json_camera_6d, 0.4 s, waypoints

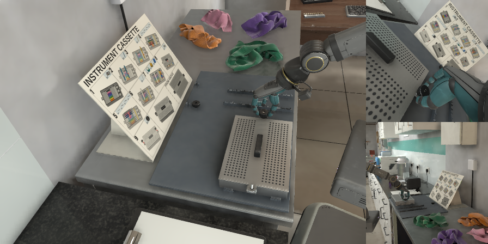R 238 -28 862, 10 74 66, -95 -13 29, 14, tips 12 20 105, 13 55 105, 5 38 58. Base. Camera 642, -11 -74 -67
{"arm": {"position": [0.238, -0.028, 0.862], "rotation": [-0.295, 0.661, -0.690, -0.950, -0.126, 0.286], "gripper": 0.014, "thumb": [0.012, 0.020, 0.105], "index": [0.013, 0.055, 0.105], "middle": [0.005, 0.038, 0.058]}, "base": [0.000, 0.000, 0.000]}

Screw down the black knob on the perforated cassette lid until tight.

{"arm": {"position": [0.238, -0.027, 0.861], "rotation": [-0.296, 0.661, -0.690, -0.950, -0.125, 0.287], "gripper": 0.017, "thumb": [0.001, 0.020, 0.105], "index": [0.024, 0.056, 0.105], "middle": [0.005, 0.038, 0.058]}, "base": [0.000, 0.000, 0.000]}
